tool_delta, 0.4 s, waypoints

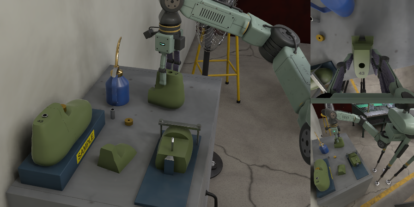R 49 532 1080, 0 100 0, 50 0 87, 51. Base. Camera 1539, 1 51 86, 100 -2 0

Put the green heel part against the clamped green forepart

R499500455500500500490 B500500500
